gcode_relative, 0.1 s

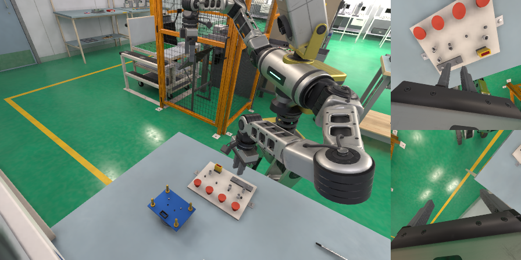R 377 -318 359, 0 0 -100, 0 100 0, 110. L 274 176 91, 0 1 -100, 9 -100 -1, 24. Base. Camera 565 616 647, -20 -76 -61, -98 21 6

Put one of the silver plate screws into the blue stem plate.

T2 G91 G1 X0.0 Y-0.3 Z-12.2 A0.0 B0.2 C0.5 S23.8
